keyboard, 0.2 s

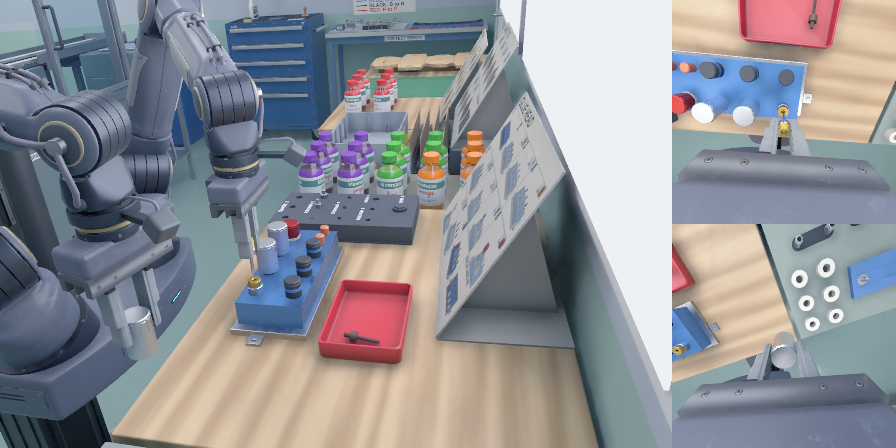R -250 354 501, -1 100 0, -47 0 -88, 33. L -158 380 723, 0 100 0, -22 0 -97, 15. Base. Camera 475, -3 44 90, 100 7 0

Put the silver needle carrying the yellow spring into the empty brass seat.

R> x32 L> a1 f3 x4
